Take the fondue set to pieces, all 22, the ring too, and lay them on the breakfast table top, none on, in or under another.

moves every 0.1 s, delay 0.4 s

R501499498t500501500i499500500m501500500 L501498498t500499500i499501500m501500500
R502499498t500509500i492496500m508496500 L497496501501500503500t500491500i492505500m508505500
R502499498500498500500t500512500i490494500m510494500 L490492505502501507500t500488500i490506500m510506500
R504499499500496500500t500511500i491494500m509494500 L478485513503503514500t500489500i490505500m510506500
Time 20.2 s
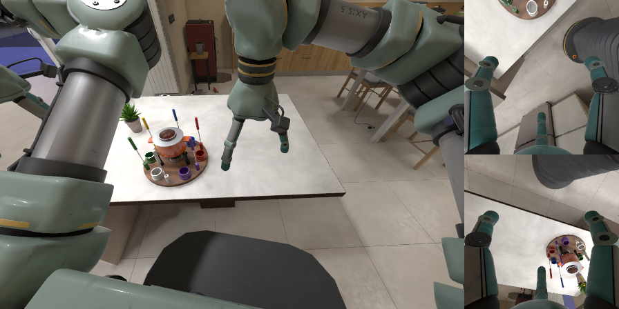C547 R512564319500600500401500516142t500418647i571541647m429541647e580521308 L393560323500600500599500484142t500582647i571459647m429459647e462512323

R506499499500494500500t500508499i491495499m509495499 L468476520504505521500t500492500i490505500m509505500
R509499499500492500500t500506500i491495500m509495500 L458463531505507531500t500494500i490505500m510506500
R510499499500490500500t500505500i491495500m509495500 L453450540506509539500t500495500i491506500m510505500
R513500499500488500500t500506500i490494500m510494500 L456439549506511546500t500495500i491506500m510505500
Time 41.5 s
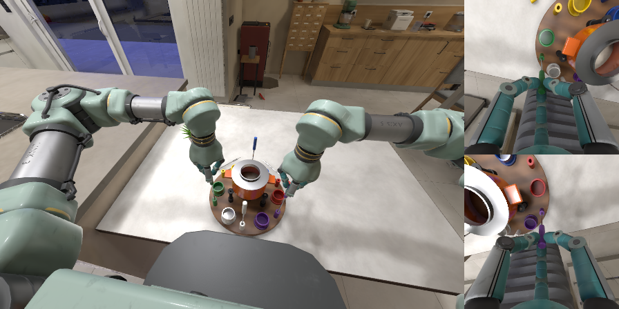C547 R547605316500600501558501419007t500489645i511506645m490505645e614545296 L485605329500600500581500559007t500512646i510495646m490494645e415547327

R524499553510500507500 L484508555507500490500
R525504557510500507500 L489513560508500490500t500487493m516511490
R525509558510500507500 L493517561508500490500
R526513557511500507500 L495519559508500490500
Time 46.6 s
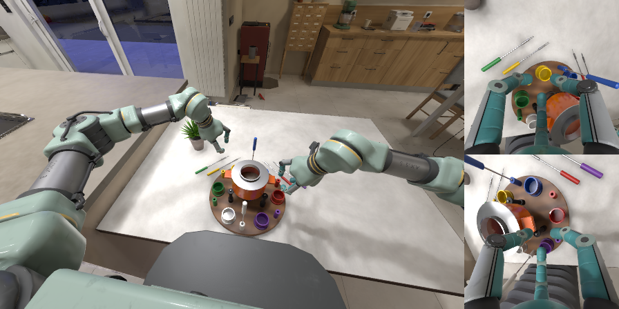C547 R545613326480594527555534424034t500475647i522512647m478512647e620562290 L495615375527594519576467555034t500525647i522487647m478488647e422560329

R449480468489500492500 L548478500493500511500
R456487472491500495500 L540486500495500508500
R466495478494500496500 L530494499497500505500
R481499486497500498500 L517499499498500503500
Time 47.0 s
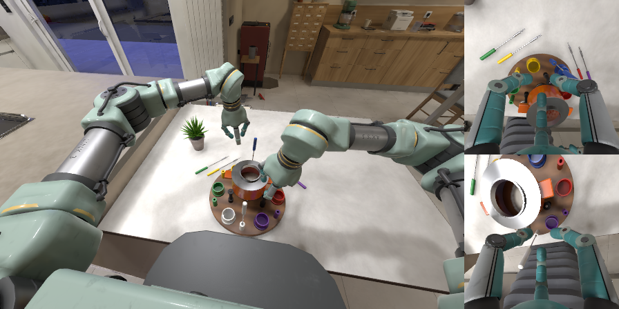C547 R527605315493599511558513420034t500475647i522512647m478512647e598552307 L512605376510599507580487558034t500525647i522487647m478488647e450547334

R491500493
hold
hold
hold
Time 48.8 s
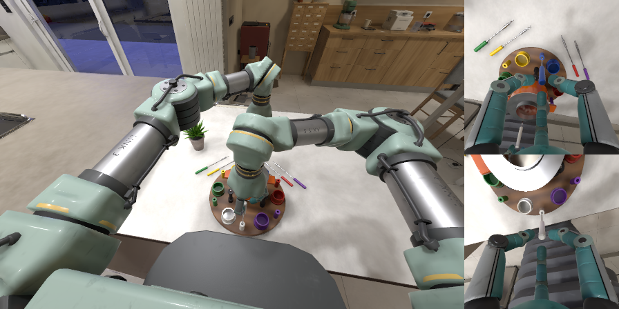C547 R512609305500600501559500419024t500481647i518510647m482510647e580555314 L527609376500600500581500558024t500519647i518490647m482490647e472548331

Rt500502501m501499502 Lt500498501i499500502m501500502
Rm501500500 L499499498t500498500i497502500m503502500
Rt500506497i492496496m508496496 Lt500495497i494504496m507504496
Rt500512494i486492491m514492491 Lt500489495i487508492m513508492
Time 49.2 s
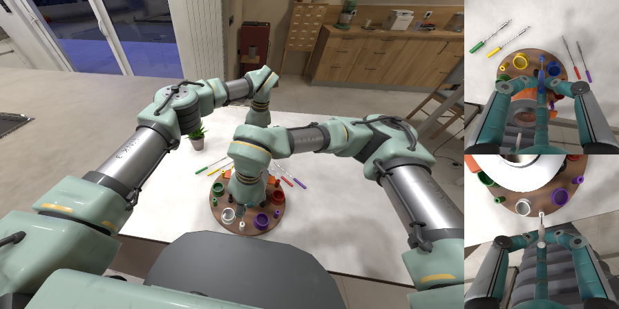C547 R512612305500600500559500419012t500487647i512507646m488507646e580557314 L527612376500600500581500559012t500513646i513493646m487493646e472550331

R500499499t500514492i482490488m517490488 Lt500486492i483510488m517510488
R500499499i484490489
Rm516491490 Lm516509490
R500500499 Li484509490
hold
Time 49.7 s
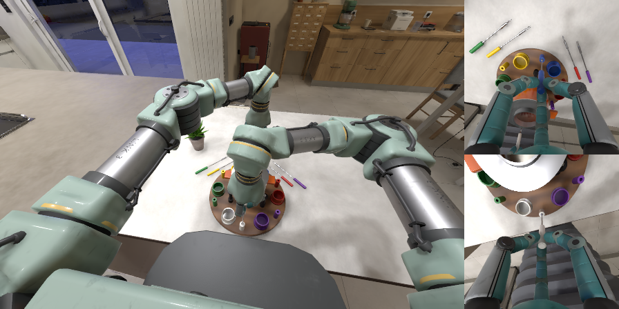C547 R512612305500600500559500419008t500489646i511507646m490506645e580557314 L526612376500600500581500559008t500511646i511494646m489494646e472550331

Rm515491490
hold
hold
R500488498 L499491498
R500477498 L499482498
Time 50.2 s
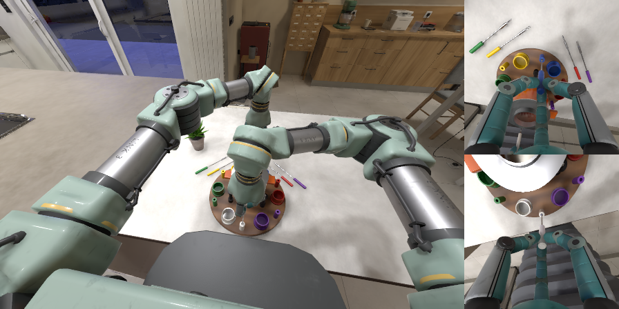C547 R512612305500600500559500419007t500489645i511506645m490506645e580558314 L527612376500600500581500559007t500510645i511494645m489494645e472550331

R499461499 L499469498
R501454498 L499461497
R510457495501500501500e512476496 L497460497501500499500
R522466493503500502500 L492466497502500498500
R538476499505500504500 L479477499504500495500
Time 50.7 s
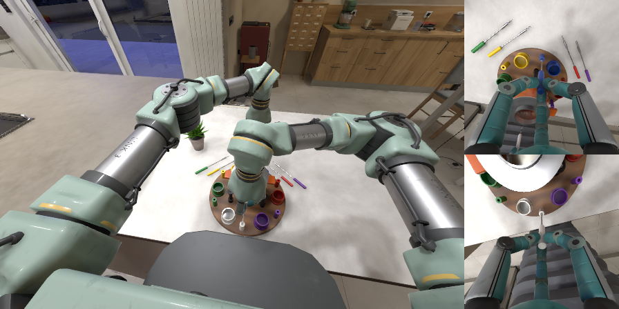C547 R512608305500600500559500419007t500489645i511506645m490506645e580555313 L526609376500600500581500559007t500510645i511494645m489494645e472548331

R550482510507500505500 L466486501505500493500
R557489522507500505500 L453493506506500491500e433510508
R557494529506500504500 L448498509506500491500e432514503
R555499534506500504500 L446502512506500491500
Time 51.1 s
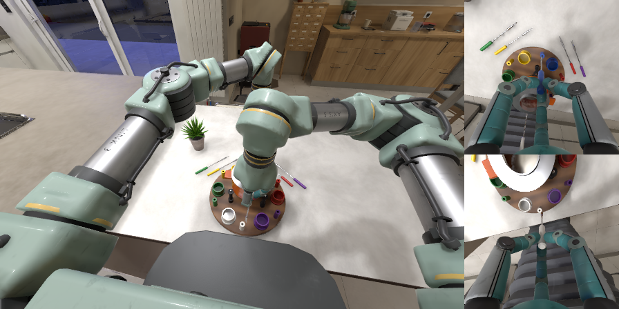C547 R518593304498600504559504419007t500489645i511506645m490506645e587546311 L524596376502600502581497558007t500510645i511494645m489494645e467539331

R553501537506500504500 L446505513506500491500
R552504539506500504500 L446508512506500491500
R550507540507500504500 L447512511506500491500
R549510542507500504500 L448515510506500491500
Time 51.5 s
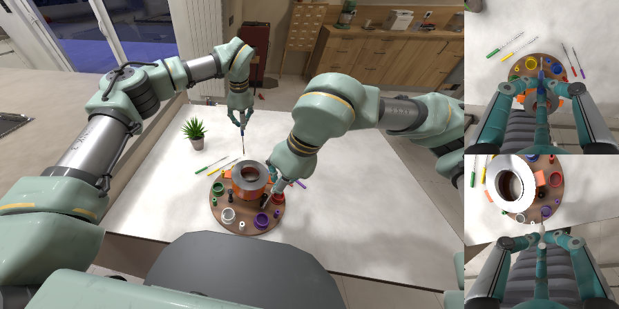C547 R536590312492599511558513420007t500489645i511506645m490506645e606544302 L510594379511599509580486558007t500510645i511494645m490494645e448541333

R548512542507500504500 L449519510506500491500
R547514543507500505500 L450522508507500490500
R546516542508500505500 L451526506508500490500
R545520542509501505500 L454530503508500489500
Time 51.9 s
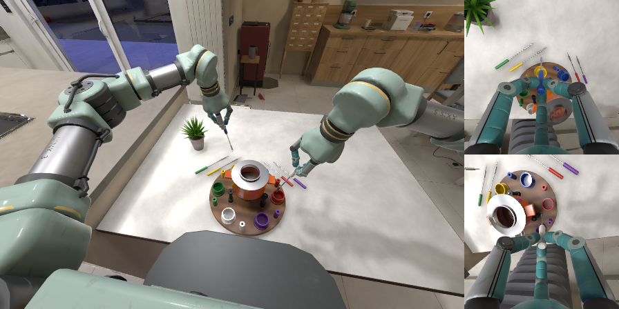C547 R556593328486597519557524421007t500489645i511506645m490506645e625549286 L489598384524596517578471556007t500510645i511494645m490494645e421549329

R544523540510501506500 L456534500509500488500
R542528539511500507500 L460537496509500486500
R541533536512500508500 L463540493510500485500
R537541531514500509500 L468542490511500485500
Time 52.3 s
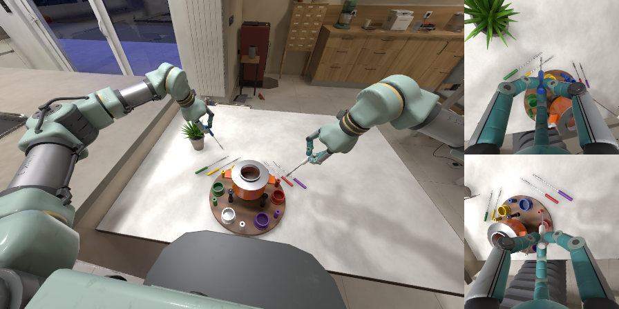C547 R572599344480594527555534424007t500489645i511506645m490506645e632555277 L473607387535590525573457553007t500510645i511494645m490494645e403559321

R533547524516501511500 L472542488511500485500
R525552513517500513500 L477539486511500485500
R520552503518500513500 L480536486511499485500
R514549494519500513500 L481532487509499489500
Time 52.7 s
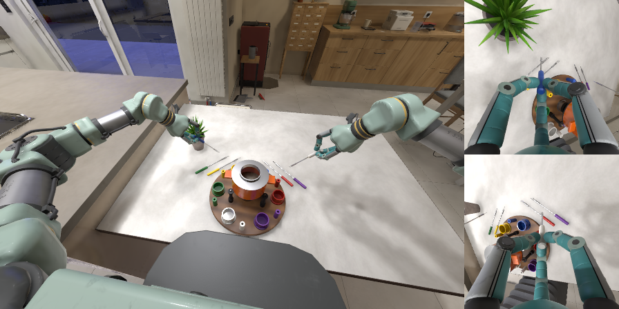C547 R587610358471588539552548429007t500489645i511506645m490506645e635565271 L460621386549579535564439547007t500510645i511494645m490494645e389572308

R511544488518501512500 L481531487506499493500t500490495i488507493m512506493
R511541482513501509500 L482534487503500496500t500497498i496502498m504502498
R514541479508501506500t500509495i488492492m511493493 L482541486t500501500i501500500m499500500
R515547478t500503499i496497498m504497498 L484545487t500502500i501499500m498500500
